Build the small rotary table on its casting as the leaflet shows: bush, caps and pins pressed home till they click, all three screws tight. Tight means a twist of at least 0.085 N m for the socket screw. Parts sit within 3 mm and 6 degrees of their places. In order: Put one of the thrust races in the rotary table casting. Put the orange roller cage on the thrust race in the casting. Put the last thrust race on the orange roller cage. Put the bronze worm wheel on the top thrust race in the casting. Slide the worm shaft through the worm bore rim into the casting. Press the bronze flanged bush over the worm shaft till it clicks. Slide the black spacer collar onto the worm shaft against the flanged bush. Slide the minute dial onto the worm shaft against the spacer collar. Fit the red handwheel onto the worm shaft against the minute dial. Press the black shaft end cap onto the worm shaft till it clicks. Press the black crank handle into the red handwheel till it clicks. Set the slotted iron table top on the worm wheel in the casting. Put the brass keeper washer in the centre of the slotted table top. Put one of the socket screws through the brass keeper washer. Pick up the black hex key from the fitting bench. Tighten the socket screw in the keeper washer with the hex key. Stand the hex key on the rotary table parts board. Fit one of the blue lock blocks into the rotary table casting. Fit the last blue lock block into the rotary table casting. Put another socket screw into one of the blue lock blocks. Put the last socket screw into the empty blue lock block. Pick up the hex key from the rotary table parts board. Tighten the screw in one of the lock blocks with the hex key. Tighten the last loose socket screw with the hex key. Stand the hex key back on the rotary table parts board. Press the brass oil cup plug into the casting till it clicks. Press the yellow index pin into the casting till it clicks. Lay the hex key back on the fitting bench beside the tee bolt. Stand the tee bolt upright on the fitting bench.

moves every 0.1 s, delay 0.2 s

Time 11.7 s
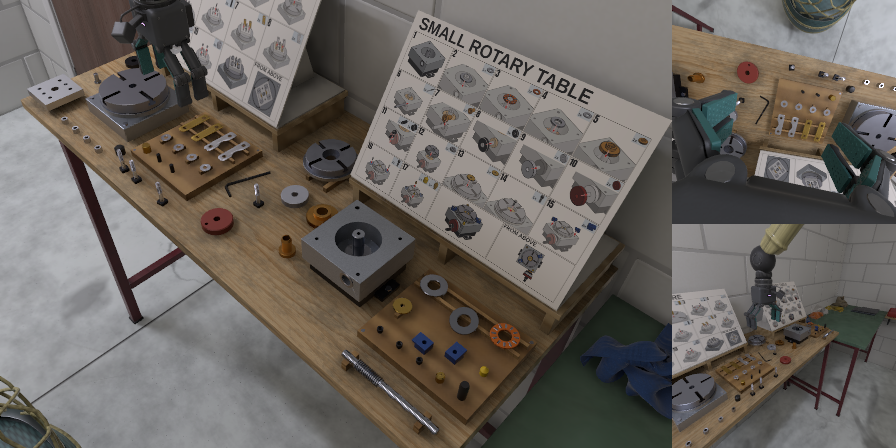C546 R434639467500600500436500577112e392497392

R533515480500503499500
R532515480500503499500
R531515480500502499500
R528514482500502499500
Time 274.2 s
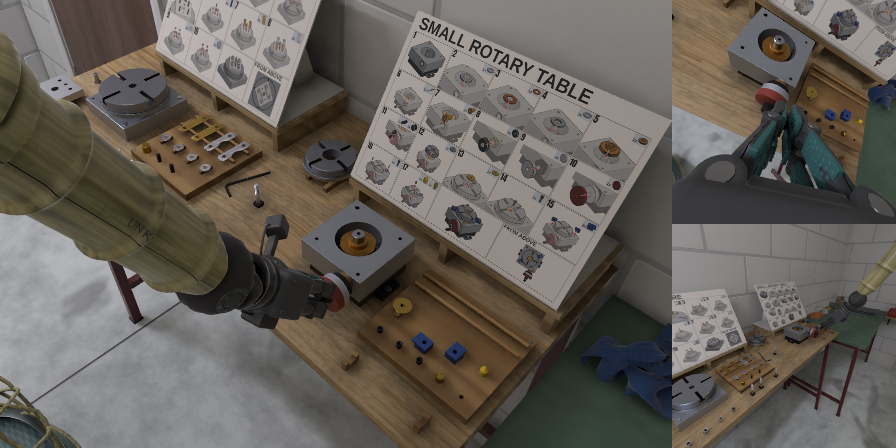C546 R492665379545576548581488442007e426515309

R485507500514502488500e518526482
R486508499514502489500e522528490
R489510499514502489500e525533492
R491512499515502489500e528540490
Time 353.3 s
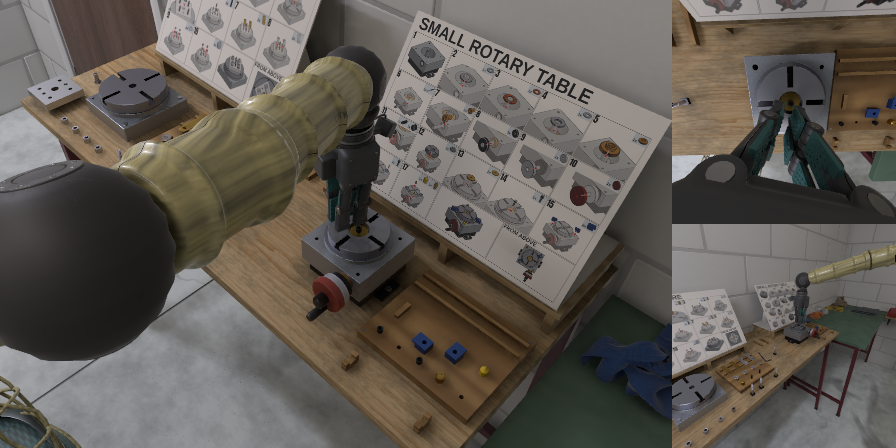C546 R503660416499600500541501409012e460565310

R490499511500519500500
R489499511500519500500
R489499512500519500500
R490498512500518500500e499493510
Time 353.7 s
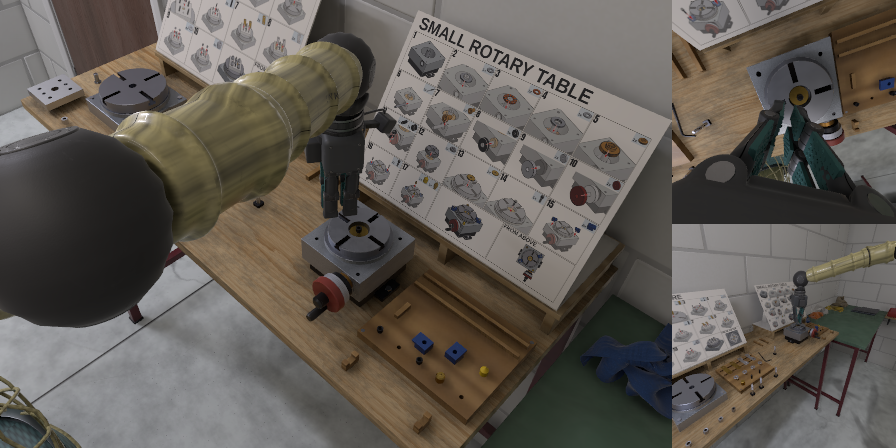C546 R500658420499600500514500401012e460561314

R490499511500518500500
R490499510500519500500
R490498511500519500500
R489499511500518500500
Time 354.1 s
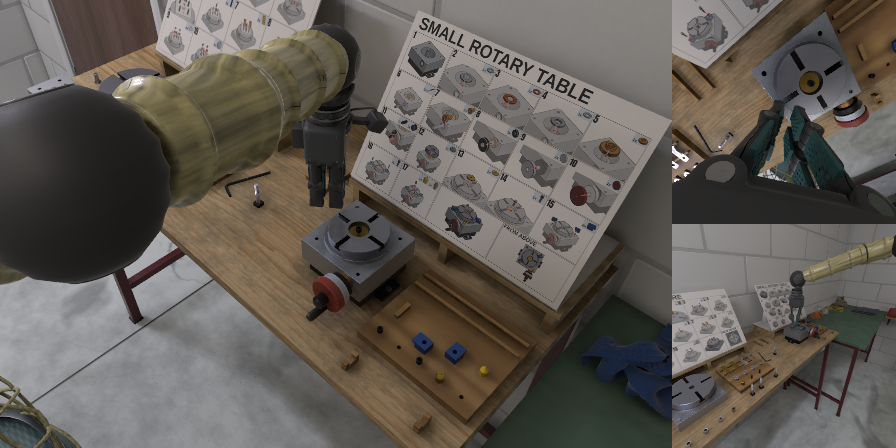C546 R495658425499600500485500401012e460558318

R489499511500518500500e499493511
R490499510500518500500
R490500510500518500500
R490499511500519500500
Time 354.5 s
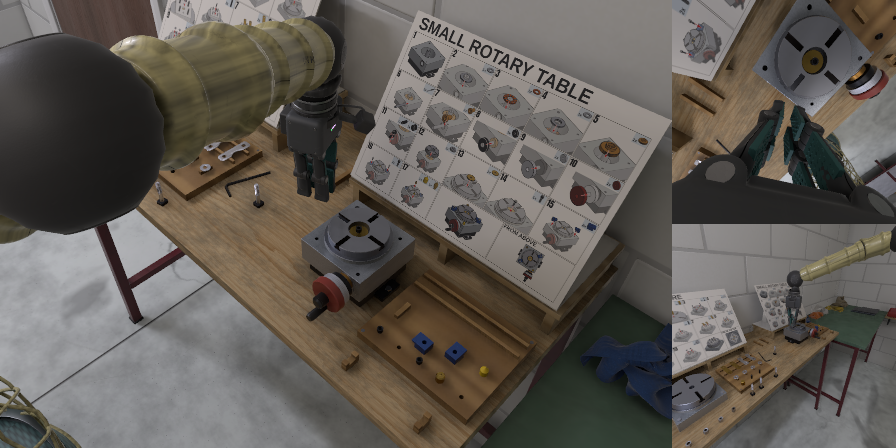C546 R491658430500600500458500409012e459553324

R489498512500519500500
R489498511500519500500e498491512
R490499511500519500500
R490501511500518500500
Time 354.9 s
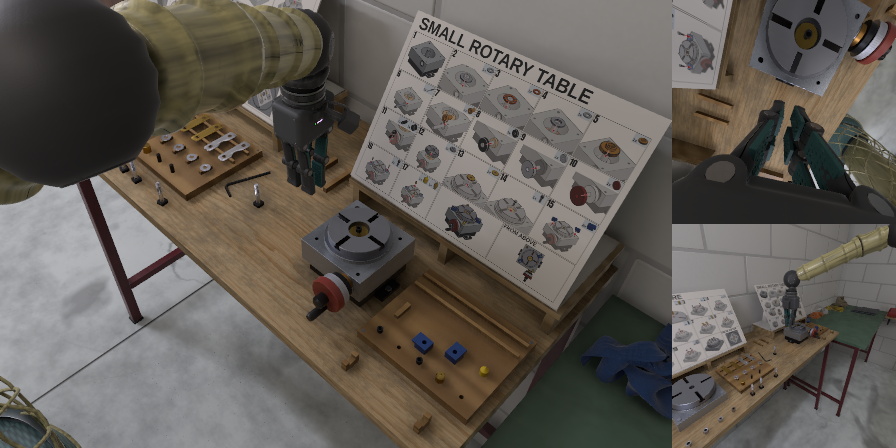C546 R487657434500600500434500425012e457548330

R489502512500518500500
R489501513500518500500
R488501513500519500500e496492516
R488502513500519500500
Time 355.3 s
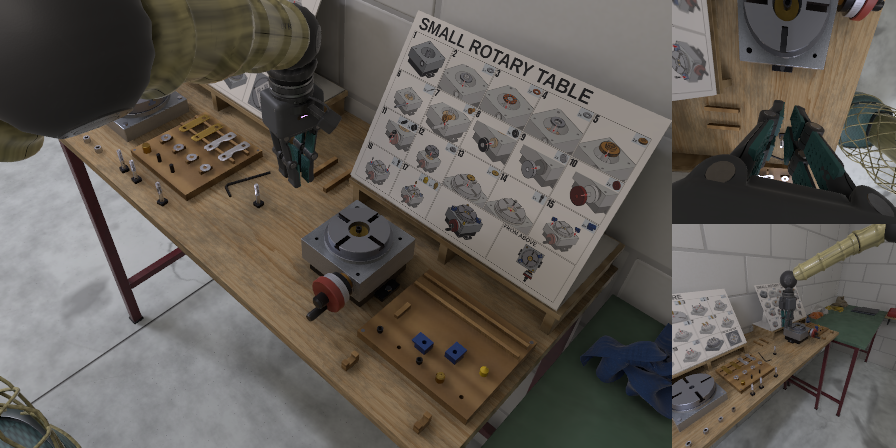C546 R483658439500600500415500447012e456544336

R489503513500518500500
R489503514500518500500
R488503514500519500500
R488502513500519500500e494492518
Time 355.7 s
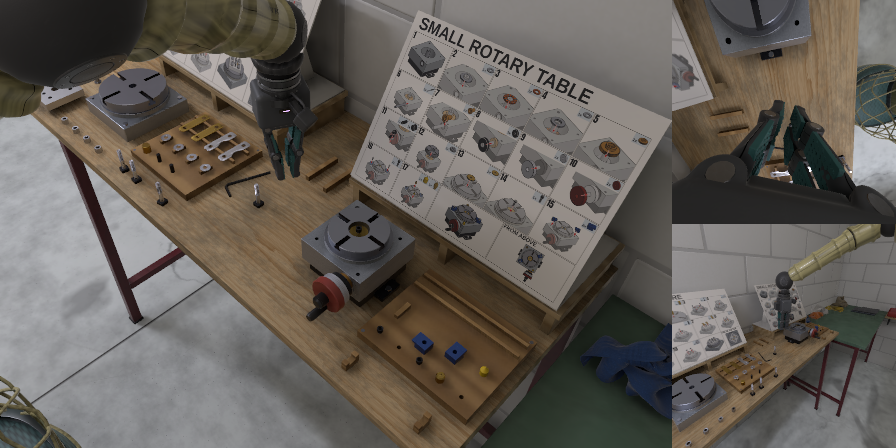C546 R478659445500600500404500473012e454540344

R489502513500518500500
R489503513500518500500
R489504514500519500500
R488503514500519500500
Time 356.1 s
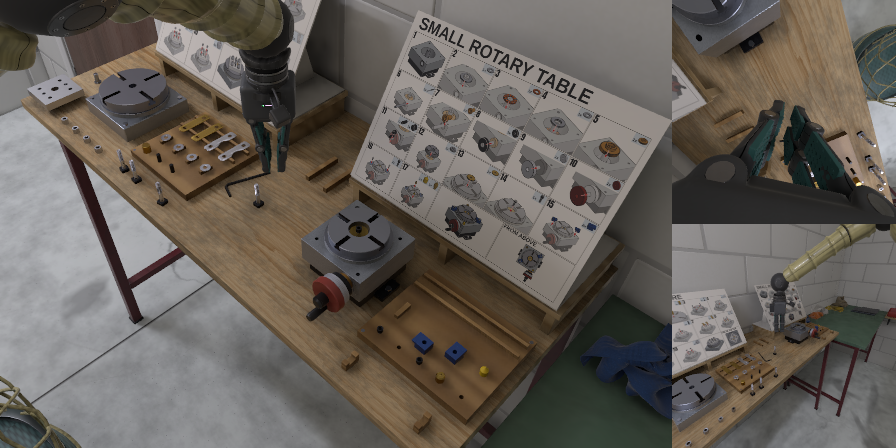C546 R473660451500600500400500501012e451536353

R489503513501518500500e493493519
R489503513500518500500
R489503513500518500500
R488503514500518500500e491494520
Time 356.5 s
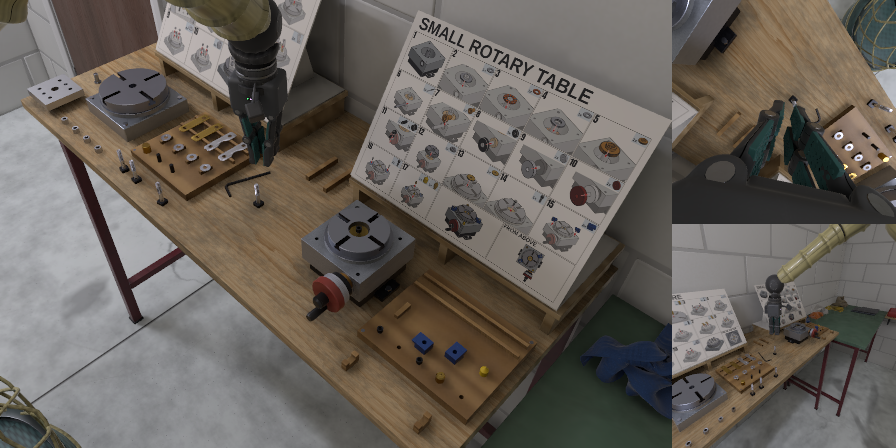C546 R468662457500600500404500529012e447532363

R488503513500519500500
R489503512500519500500
R489503513500518500500
R489504514500518500500
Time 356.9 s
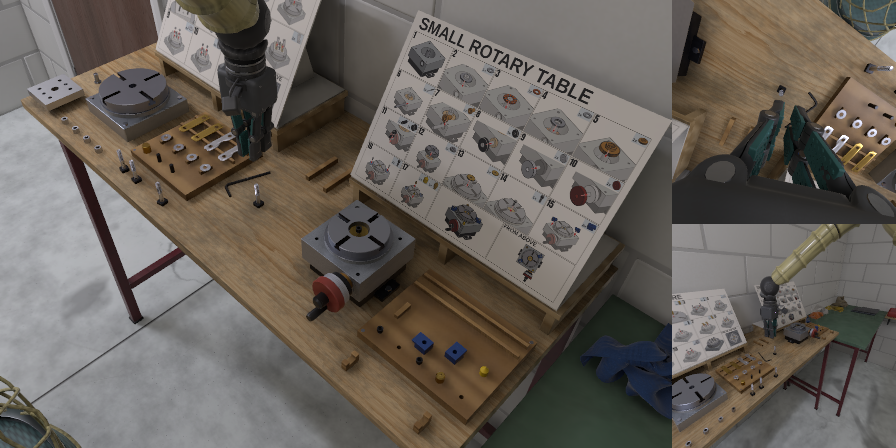C546 R463664463499600500417500555012e443529373

R489505513500518500500e489496521
R489510512500518500500
R490516511500518500500
R492522510500515499500
